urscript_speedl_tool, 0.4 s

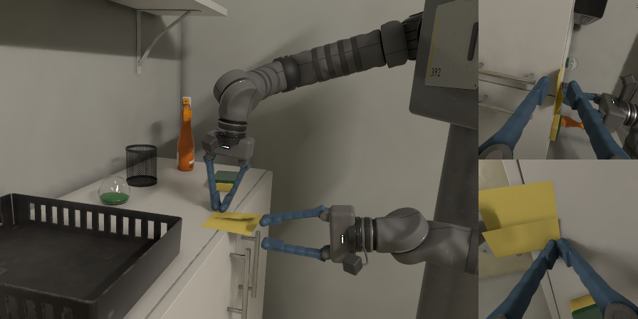R -27 299 812, -10 99 3, -96 -11 26, 0. L 73 307 696, -96 14 26, -13 -99 4, 30. Camera 1113, 1 23 97, 100 -5 0

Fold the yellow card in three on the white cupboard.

speedl(in_tool([0.002, -0.001, 0.002, 0.00, 0.01, -0.02]), a=5) # right
rq_move(255) # right
speedl(in_tool([0.000, 0.010, 0.073, 0.00, 0.00, 0.00]), a=5) # left
rq_move(194) # left
